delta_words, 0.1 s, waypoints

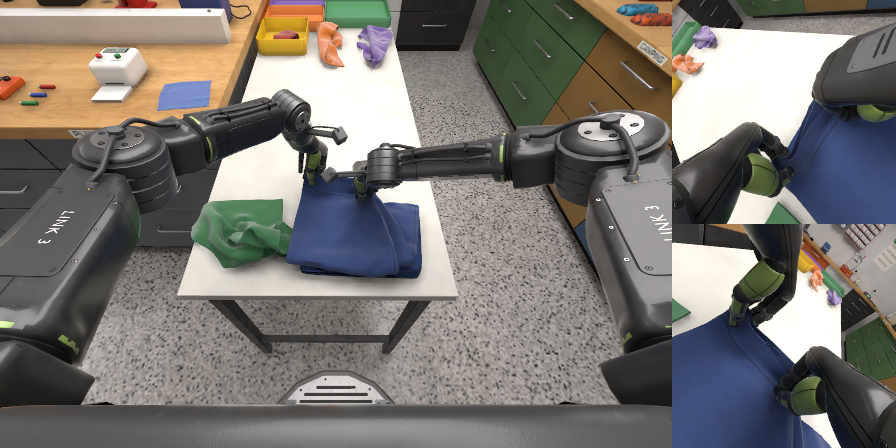R 63 564 483, 0 100 0, -11 0 99, 0, tips 13 42 124, 21 48 125, 4 50 125, -13 51 122, -28 53 109. L -59 543 517, -12 95 -29, -39 -31 -87, 1, tips 16 -40 123, 22 -57 125, 4 -56 125, -12 -51 122, -27 -54 109. Base. Head 0 55. Camera 630, 0 82 57, 100 0 0

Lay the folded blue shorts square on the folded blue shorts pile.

R down 1 away 5 tipaway 0 open 1t503516496i500492497m500493498r500496500l500497500 L up 1 tipaway 1 close 1t500491497i499508497m500503499r500499500l500499500 B500500500 E500498
